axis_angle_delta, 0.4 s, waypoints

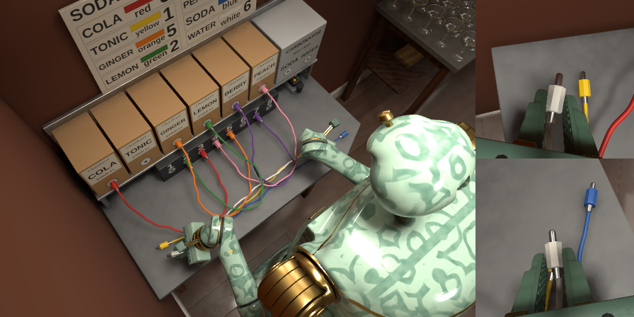R 354 -262 73, 24 -60 -77, -93 -36 -1, 18. L 321 362 86, 27 58 -77, 91 -42 0, 18. Base. Camera 54 369 1212, 33 -27 -90, -61 -79 2

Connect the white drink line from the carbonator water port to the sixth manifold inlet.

right position: -5.6 0.5 3.0; rotation: -0.07 0.03 1.00 6.0; gripper: 0.0
left position: -0.7 -3.5 6.4; rotation: 0.01 -0.02 -1.00 13.9; gripper: 0.0
base: 0.0 0.0 0.0
